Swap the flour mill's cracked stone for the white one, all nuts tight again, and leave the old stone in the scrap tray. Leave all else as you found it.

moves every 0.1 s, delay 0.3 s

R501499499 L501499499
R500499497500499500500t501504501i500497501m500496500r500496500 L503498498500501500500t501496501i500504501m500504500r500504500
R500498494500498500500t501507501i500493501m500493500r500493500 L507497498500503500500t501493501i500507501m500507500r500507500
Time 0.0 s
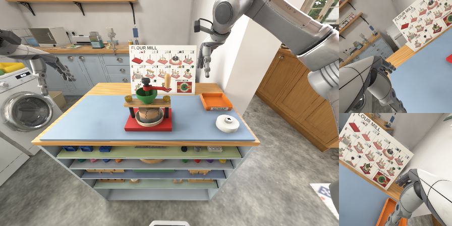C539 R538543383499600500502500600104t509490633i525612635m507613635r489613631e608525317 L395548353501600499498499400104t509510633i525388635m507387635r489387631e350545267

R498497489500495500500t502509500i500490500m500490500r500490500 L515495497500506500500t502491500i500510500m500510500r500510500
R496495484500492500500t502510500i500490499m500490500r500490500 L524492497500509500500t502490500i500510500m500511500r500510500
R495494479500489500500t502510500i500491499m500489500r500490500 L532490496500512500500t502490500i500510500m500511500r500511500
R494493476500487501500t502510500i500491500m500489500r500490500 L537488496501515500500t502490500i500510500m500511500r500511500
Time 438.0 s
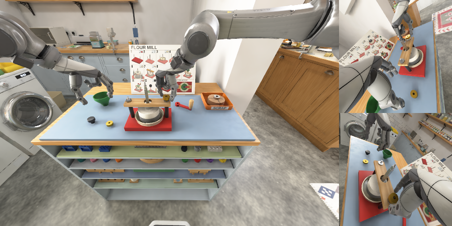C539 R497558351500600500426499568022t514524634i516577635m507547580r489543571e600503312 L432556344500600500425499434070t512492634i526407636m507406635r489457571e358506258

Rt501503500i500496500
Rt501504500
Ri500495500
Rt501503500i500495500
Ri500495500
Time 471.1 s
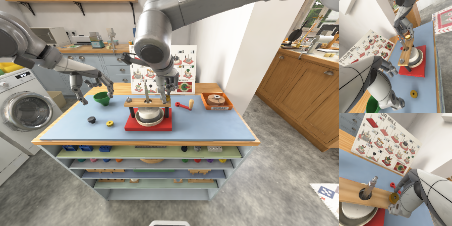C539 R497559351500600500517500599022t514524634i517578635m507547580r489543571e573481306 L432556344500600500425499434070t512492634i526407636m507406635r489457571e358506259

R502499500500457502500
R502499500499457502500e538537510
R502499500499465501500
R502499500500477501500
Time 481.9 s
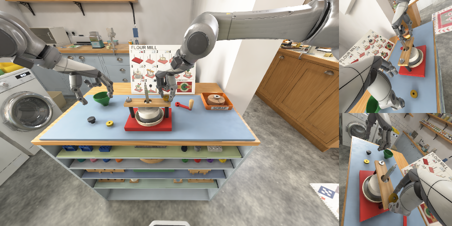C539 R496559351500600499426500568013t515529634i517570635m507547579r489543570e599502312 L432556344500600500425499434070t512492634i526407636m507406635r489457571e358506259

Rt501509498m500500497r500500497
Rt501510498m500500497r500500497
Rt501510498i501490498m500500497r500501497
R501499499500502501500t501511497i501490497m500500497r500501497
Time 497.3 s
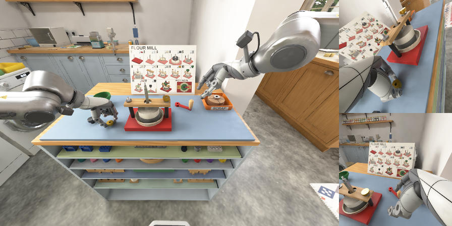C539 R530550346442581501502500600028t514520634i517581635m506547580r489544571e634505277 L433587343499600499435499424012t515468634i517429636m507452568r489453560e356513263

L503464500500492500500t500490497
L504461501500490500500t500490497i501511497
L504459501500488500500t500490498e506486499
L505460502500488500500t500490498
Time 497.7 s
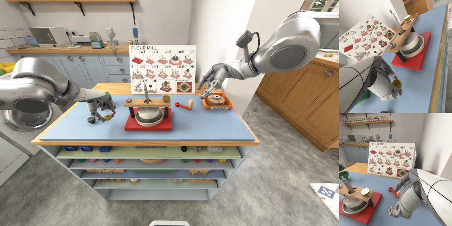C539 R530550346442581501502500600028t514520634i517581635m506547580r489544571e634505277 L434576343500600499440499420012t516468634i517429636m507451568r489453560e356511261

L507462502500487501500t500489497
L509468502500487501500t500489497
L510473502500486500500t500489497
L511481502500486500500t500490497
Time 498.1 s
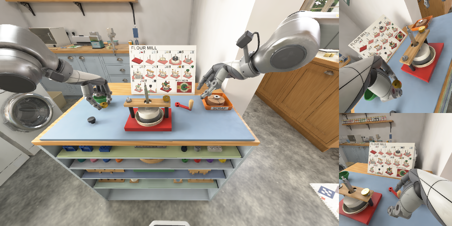C539 R530550346442581501502500600028t514520634i517581635m506547580r489544571e634505277 L435560344500600499455499411012t515468634i516429635m507451567r489453560e358506260

L513488503500486501500t500490497
L514494503500487501500t500489497
L515497503500487500500t500489497
L515498503501486500500t500489497e518483515
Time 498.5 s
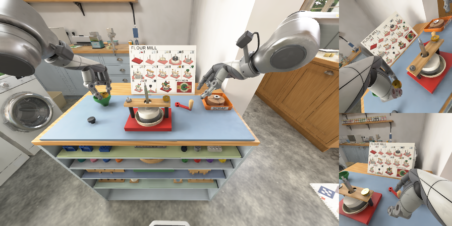C539 R530550346442581501502500600028t514520634i517581635m506547580r489544571e634505277 L440552346500600499473499404012t515468634i516429635m507451567r489453560e363500265

Re498498500 L515498503501486500500t500489497
L514498502500486500500t500489497
L514498502500487500500t500489497
L514499503500487500500t499490497
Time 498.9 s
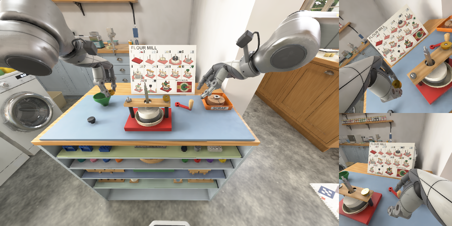C539 R530549346442581501502500600028t514520634i517581635m506547580r489544571e634504277 L446551347500600499493499400012t515468634i516429635m507451567r489453560e370493270

L514498503500487501500t499490497
L515498503501486501500t499489497
L515498502501486500500t499489498
L513500502500487500500t499489498
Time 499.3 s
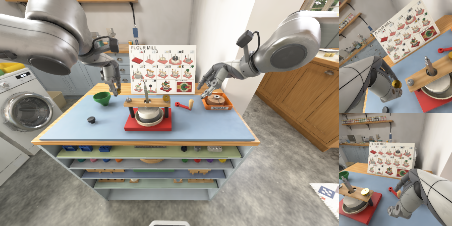C539 R530549346442581501502500600028t514520634i517581635m506547580r489544571e634504277 L452551349500600499512499401012t515468634i516429635m507451567r489453560e378487277

L511503501500489500500t499489497
L508506501500493500500t499489497
L504509500t499489497
L500507499500499500500t499490497e505499504
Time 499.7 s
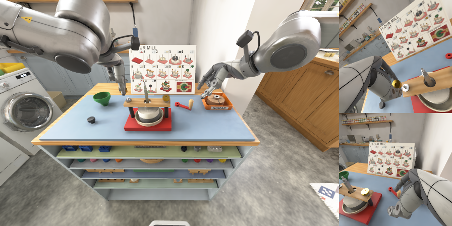C539 R530549346442581501502500600028t514520634i517581635m506547580r489544571e634504276 L457551350500600499530500405012t515468634i516429635m507451567r489453560e387481283

Lt499490497
L500499498t499489497
Lt499489497
Lt499489497
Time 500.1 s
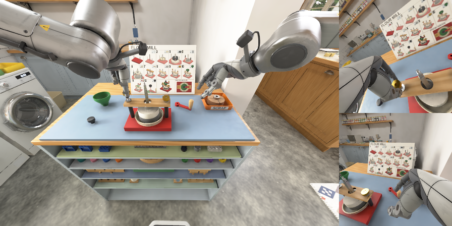C539 R530549346442581501502500600028t514520634i517581635m506547580r489544571e634504276 L458554350500600499533499406012t515468634i516429635m507451567r489453560e389481284

Lt499490497
L499500499t498490497
L499501500t498490497i502511497
L499502500t498489498
L499502500t498489497
L500503499t498489497
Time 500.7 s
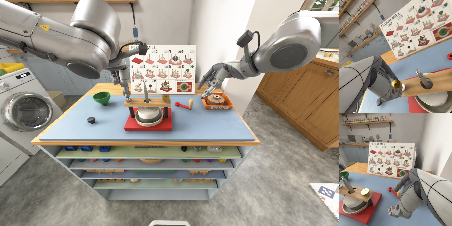C539 R530549346442581501502500600028t514520634i517581635m506547580r489544571e634504276 L458554350500600499533499406012t515468634i516429635m507451567r489453560e389481285

L500504499t498489497
L500504499t498490497
L499504499t498489497
L499504499t498489497
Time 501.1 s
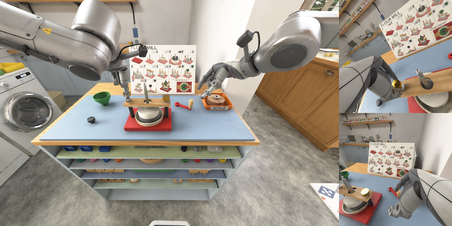C539 R530549346442581501502500600028t514520634i517581635m506547580r489544571e634504276 L458556351500600499533499406012t515469634i517429635m507451567r489453560e389481286

L499504499t498489497
L500503499t498489497
Lt498489497
L499500499t498489497
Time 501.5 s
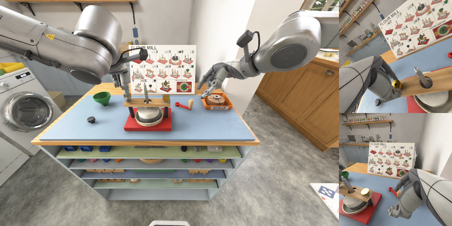C539 R530549346442581501502500600028t514520634i517581635m506547580r489544571e634504276 L458558351500600499533499406012t515469634i517429635m507451567r489453560e389482286

L500499499t498489497
Lt498489497
Lt498489497
Lt498489497
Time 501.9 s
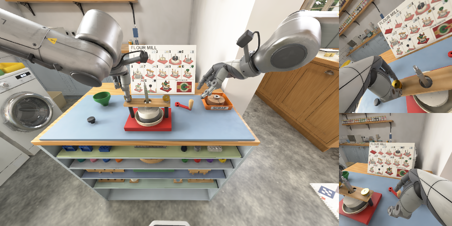C539 R530549346442581501502500600028t514520634i517581635m506547580r489544571e634504276 L458559351500600499533499406012t515469634i517429635m507451567r489453560e389482287

Lt498489497
Lt498489497
Lt498489497
L500499499500504500500t498489497
L500499499500510500500t498489497
L499499499500522500500t498489497
L499499498500536499500t498489498
L499499498500545499500t498489498e464525482
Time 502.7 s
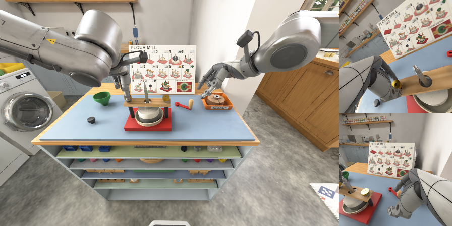C539 R530549346442581501502500600028t514520634i517581635m506547580r489544571e634504276 L458559351500600499527499404012t515469634i517430635m507451567r489453560e388483286

L498500498500548499500t498489497
L499500498500548499500t498489497
L499500498500548499500t498489497
L498500499500548499500t498490497
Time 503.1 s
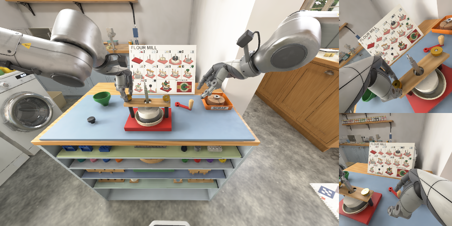C539 R530549346442581501502500600028t514520634i517581635m506547580r489544571e634504276 L458559350499600499470499405012t515469635i517429635m507451567r489453560e375492280

L498500499499548499500t498490497
L499500499499548499500t498490497e504512520
L499500499499548499500t497490498
L500499499499549499500t497490498
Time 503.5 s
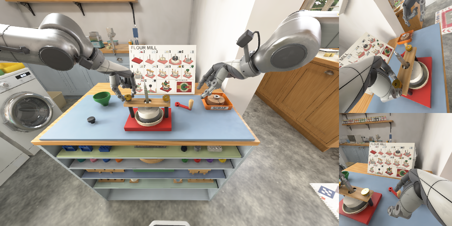C539 R530549346442581501502500600028t514520634i517581635m506547580r489544571e634504277 L458559350499600500417499445012t516468634i517429635m507451567r489453560e370498280

L500500499498549500500t497491498e518515539
L500500499498549500500t497490497
L500499499499548500500t497491497
L500499499499540500500t497490497e525510534
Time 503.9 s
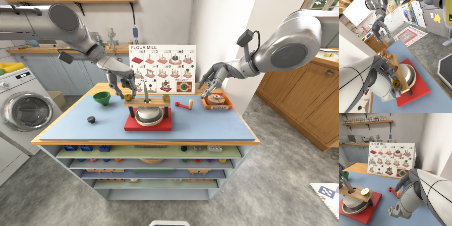C539 R530549346442581501502500600028t514520634i517581635m506547580r489544571e634504276 L457558350499600501400499510012t516468634i517429635m507451567r489453560e374504291

L500499499499528501500t497490497
L501499498499516501500t497490497
L500499498499507501500t497490497
Lt497490497
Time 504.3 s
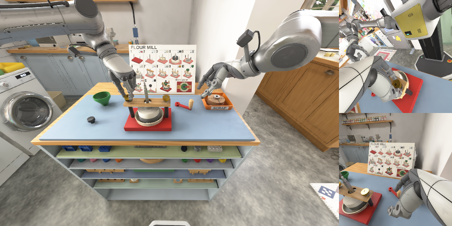C539 R530549346442581501502500600028t514520634i517581635m506547580r489544571e634504276 L457559350500600501421499561012t516468634i517429635m507451567r489453560e382508303

Lt497489497
Lt497489497
Lt497489497
Lt497489497
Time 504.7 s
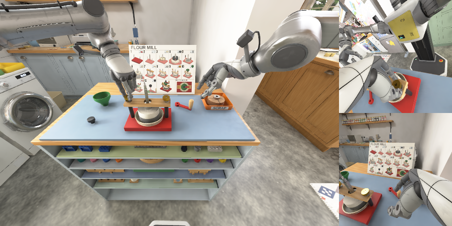C539 R530549346442581501502500600028t514520634i517581635m506547580r489544571e634504276 L457559350499600500425499566012t515469634i517430635m507451567r489453560e384509305

Lt497489497
L499499498t497489497
Lt497489497
Lt497489497
Lt497489497
Lt498492498i501507498
Lt499498500i500502500
Lt500501500i500499500
hold
Lt500501500i500499500
L500500499i500499500
Lt499503500i500497500
Lt499505500i500495500m500501504r500502503
Li500496500m500501506r500501505
Lm500500506r500501506
Lm500500507r500501506
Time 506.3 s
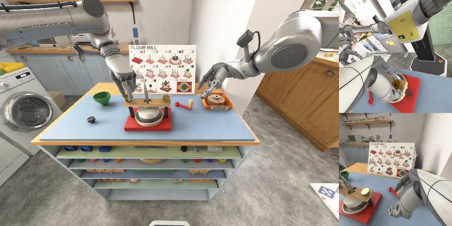C539 R530549346442581501502500600028t514520634i517581635m506547580r489544571e634504276 L457559350499600500425499566018t515472634i516426635m507451568r489453560e384509305

Lm500500506r500501505
L500499499500499500500m500501504r500502504
L500499499500493500500m500500502
L500499499500484500500m500500502
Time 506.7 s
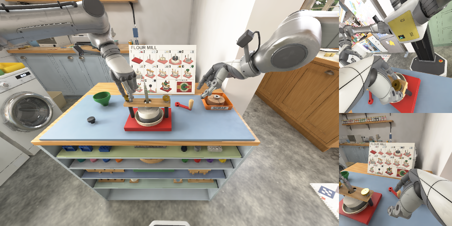C539 R530549346442581501502500600028t514520634i517581635m506547580r489544571e634504276 L457559350499600500425499566022t514476634i516423635m507452576r489455568e384509305

L499499498500470500500e484493479
L500499498501459500500
L500498498501453499500e478487465
L500498499501452499500
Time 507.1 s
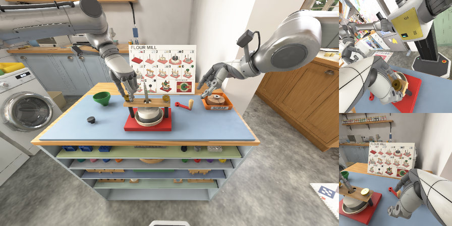C539 R530549346442581501502500600028t514520634i517581635m506547580r489544571e634504276 L457559350499600499415499553022t514476634i516423635m507453580r489457571e380507300

L500499499501452499500
L500499499501452500500e490483468
L500499498501451500500
L501498498502452500500
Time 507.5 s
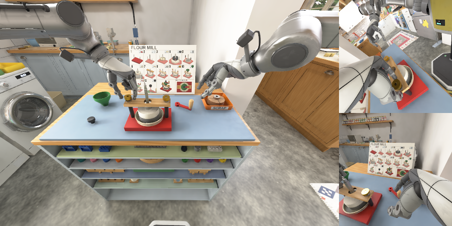C539 R530549346442581501502500600028t514520634i517581635m506547580r489544571e634504276 L457559350499600499401498490022t514476634i516423635m507453580r489457571e372502286

L502498498502452499500
L502499498502452499500e510485497
L501500499501452500500
L501499499501452500500
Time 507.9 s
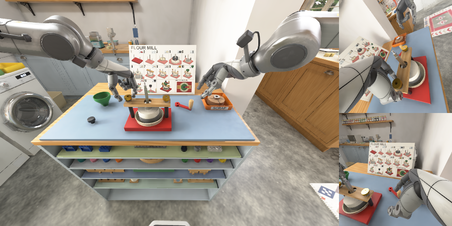C539 R530549346442581501502500600028t514520634i517581635m506547580r489544571e634504277 L457559350499600498430498429022t514476634i516423635m507453580r489457571e371495278

L501499500501452501500e533475518
L501499499501455501500
L501498499501466502500
L500498499501478502500
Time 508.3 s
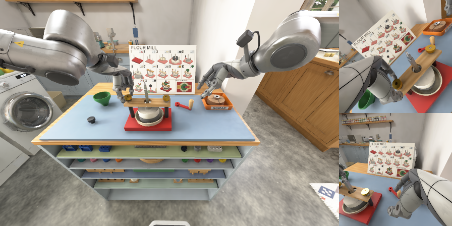C539 R530549346442581501502500600028t514520634i517581635m506547580r489544571e634504277 L458559350502600498491498400022t514476634i516423635m507453580r489457571e380487281

L499499499501490501500
hold
hold
hold
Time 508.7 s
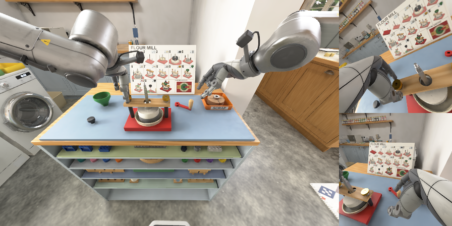C539 R530549346442581501502500600028t514520634i517581635m506547580r489544571e634504276 L457559351501600500533499406022t514476634i516423635m507453580r489457571e389481285

Lt501497500i500502500
Lt501494500i500505500
hold
Lt501495500i500505500
Lt501495500i500505500
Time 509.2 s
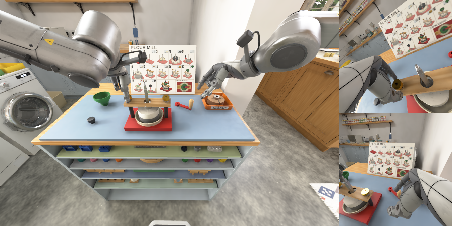C539 R530549346442581501502500600028t514520634i517581635m506547580r489544571e634504276 L457559351501600500534500406020t514474634i517423635m507453580r489457571e389481285

Lt500498499i500502499
Lt500494498i500506498m500500499r500500499
Lt501490497i501510497m500500496r500500497
Lt501489497i502511497
L500499499500499500500t501489497m500500497r500500497
Lt500489497m500500497r500500497
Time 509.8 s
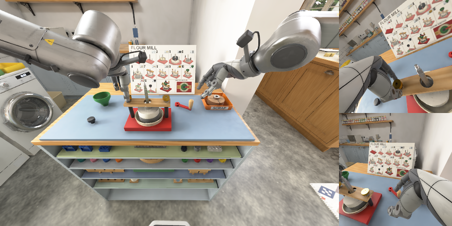C539 R530549346442581501502500600028t514520634i517581635m506547580r489544571e634504276 L457559351501600500534500406014t515470634i516428635m507453580r489457570e389481285

Lt501489498m500500497r500500497
Lt501489498m500500497r500500497
L500499499500502500500t501489497m500500497r500499497
L500499499500507500500t501489497m500500497r500499497
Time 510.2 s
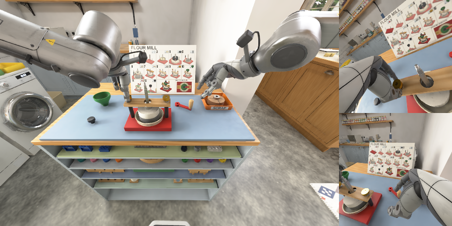C539 R530549346442581501502500600028t514520634i517581635m506547580r489544571e634504276 L457559351501600500534500406013t515469634i517428635m507453575r489457566e390481286

L500499499500516500500t501489497m500500497
L499499499500530500500t501489497m500500497r500499498e474516489
L499500499500541500500t500491498i500508498m500499497
L499499498500547499500t500493498i500507499r500499499
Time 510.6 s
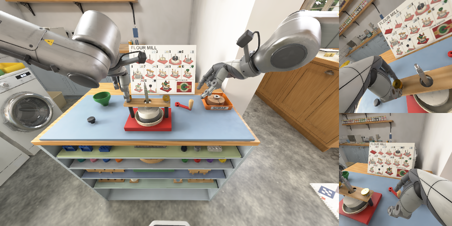C539 R530549346442581501502500600028t514520634i517581635m506547580r489544571e634504276 L457559351500600500528500404012t515469634i517429635m507453571r489456562e386483285

L499499499500548499500t500492498i501508498r500498499
L499500499500548499500t500491498i502510498e482516490
L499500499500547499500t500491497i502511497
L499500500499547499500t500491498e492518510
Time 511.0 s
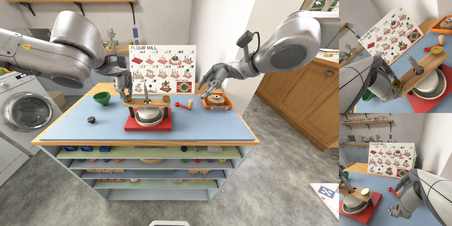C539 R530550346442581501502500600028t514520634i517581635m506547580r489544571e634504277 L458559350500600499471499404013t515468634i516428635m507452568r489455561e374492279

L499500500499547500500t500491498
L499500499499548499500t500491498
L500499498499549499500t500491498
L500499499499549499500t500491498
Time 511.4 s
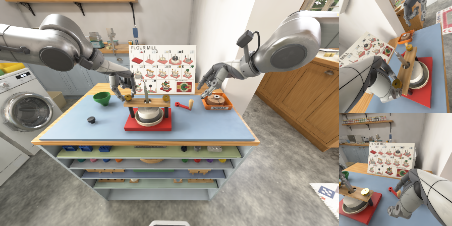C539 R530550346442581501502500600028t514520634i517581635m506547580r489544571e634504277 L457559351499600499417499444012t515468634i517429635m507452568r489453560e370499281

L500499499499549500500t500491498e521514540
L500499498498549500500t500491498
L501499498498548500500t500492498e530511539
L500500498499536500500t500491497
